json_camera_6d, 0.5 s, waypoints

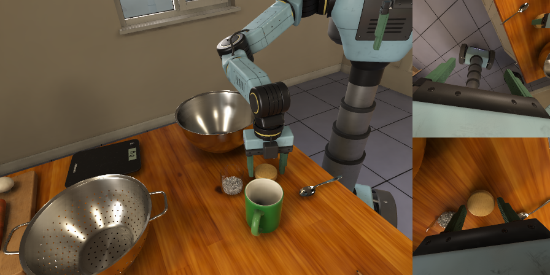R 159 86 676, 11 81 58, 99 -9 -6, 70. L 435 -200 545, 11 81 58, -92 -14 36, 110. Camera 511, -11 -81 -58
{"right": {"position": [0.159, 0.086, 0.676], "rotation": [-0.007, -0.584, 0.812, 0.994, -0.090, -0.056], "gripper": 0.070}, "left": {"position": [0.435, -0.200, 0.545], "rotation": [-0.373, 0.576, -0.727, -0.922, -0.141, 0.361], "gripper": 0.110}}

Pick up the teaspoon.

{"right": {"position": [0.183, 0.044, 0.637], "rotation": [0.215, -0.563, 0.798, 0.973, 0.049, -0.227], "gripper": 0.028}, "left": {"position": [0.435, -0.200, 0.545], "rotation": [-0.373, 0.576, -0.727, -0.922, -0.141, 0.361], "gripper": 0.110}}
